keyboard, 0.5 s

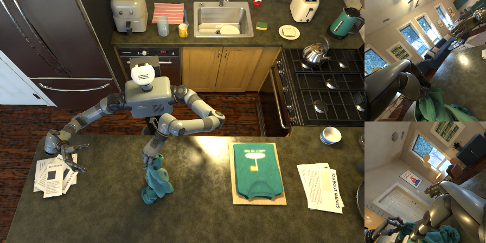R -495 1037 340, 100 -4 -2, -2 -1 -100, 96, tips 17 -13 122, 29 106 123, 6 107 125, -18 107 121. L -185 1060 332, -21 92 -34, 50 40 77, 1, tips 14 -36 124, 24 -50 125, 6 -57 125, -13 -50 119. Base. Camera 1459, -1 89 46, 100 1 0

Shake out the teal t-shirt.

L> d23 r88 s6 k10 q2 j6 x1 middle 0 1 0
